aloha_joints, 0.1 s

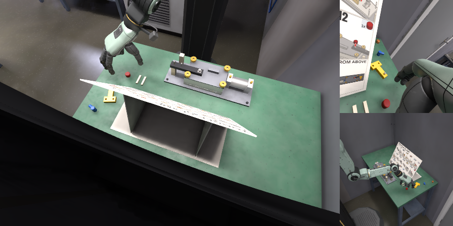R joints 14 3 87 -26 -60 45, 562 -187 888, 2 -2 -100, 62 -79 3, 101, tips 20 -5 149, 30 114 150, 8 117 150, -14 48 79. Torso joints 844. Base. Camera 914 135 1405, -37 -14 -92, -33 94 -1
[0.248, 0.048, 1.515, -0.453, -1.046, 0.786, 0.88, 0.020, -0.005, 0.149, 0.030, 0.114, 0.150, 0.008, 0.117, 0.150, -0.014, 0.048, 0.079, 0.844, 0.000, 0.000, 0.000]

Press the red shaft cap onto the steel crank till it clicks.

[0.251, 0.050, 1.501, -0.451, -1.028, 0.780, 0.71, 0.020, 0.006, 0.149, 0.030, 0.104, 0.150, 0.008, 0.106, 0.150, -0.014, 0.049, 0.079, 0.844, 0.000, 0.000, 0.000]
